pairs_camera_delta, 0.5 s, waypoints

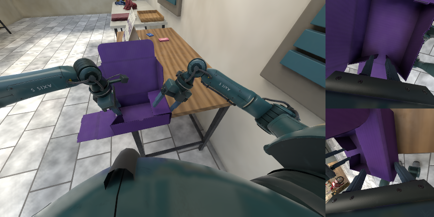R 4 -8 522, -56 65 52, 79 23 57, 81. L -197 2 527, 11 53 84, 28 79 -54, 33. Base. Head -14 49. Camera 1254, 0 -66 -75

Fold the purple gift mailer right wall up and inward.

R: position x=-2 y=+1 z=+3 rotation rx=+1.5 ry=+3.8 rz=-3.2 grip=-11 | L: position x=-2 y=+6 z=+5 rotation rx=-0.6 ry=-0.2 rz=+0.2 grip=+1 | base forward=+0 left=+0 turn_left=+0.0
